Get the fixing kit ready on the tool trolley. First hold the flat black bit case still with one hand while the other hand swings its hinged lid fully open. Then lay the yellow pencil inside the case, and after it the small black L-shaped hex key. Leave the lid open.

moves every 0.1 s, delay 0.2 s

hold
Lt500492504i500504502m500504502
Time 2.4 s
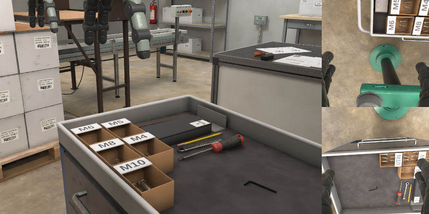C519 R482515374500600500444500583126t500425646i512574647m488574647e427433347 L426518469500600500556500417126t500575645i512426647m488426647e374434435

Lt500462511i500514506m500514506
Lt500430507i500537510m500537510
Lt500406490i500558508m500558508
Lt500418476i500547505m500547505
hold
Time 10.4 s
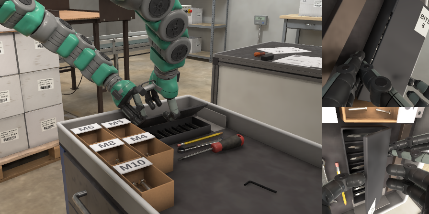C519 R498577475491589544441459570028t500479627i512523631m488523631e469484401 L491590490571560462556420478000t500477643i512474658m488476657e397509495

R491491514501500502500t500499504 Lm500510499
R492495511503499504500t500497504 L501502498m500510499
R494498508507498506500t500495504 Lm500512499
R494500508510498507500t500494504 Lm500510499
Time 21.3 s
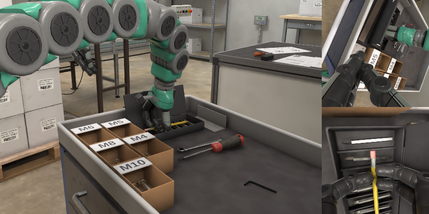C519 R495597486482597519445474579003t500488629i512508630m488508631e473510423 L449548496557580482569441458000t500477643i512474658m488476658e364460480

hold
hold
Rt500498500
hold
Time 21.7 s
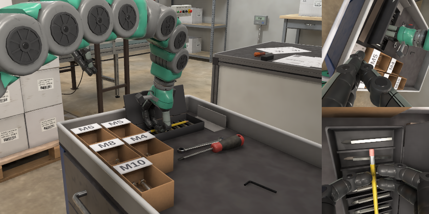C519 R495597486483597519445474579008t500486629i512511631m488511631e473510423 L449548496557580482569441458000t500477643i512474658m488476658e364460480

Rt500498501
Rt500498501
hold
Rt500498501
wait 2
R500500500
R500498499t500498501m500501500
R501495499
R502492498
R503487496t500501500i500501500m500501500
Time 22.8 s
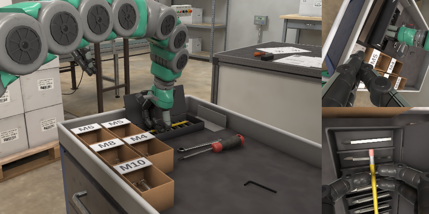C519 R495596486483597519445474579010t500485630i512511631m488511631e473509423 L449548496557580482569441458000t500477643i512474658m488476658e364460480

R505482493t500502500
R509479487
R514479480
R521482472499504500500
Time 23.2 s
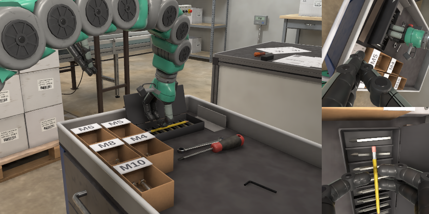C519 R497589483483597519445474579009t500486630i512512631m488512631e474504419 L449548496557580482569441458000t500477643i512474658m488476658e364460480

R526487467498510500500t500498500i500503500m500503500
R530494463496517501500
R533500460494522501500
R535503459494525500500
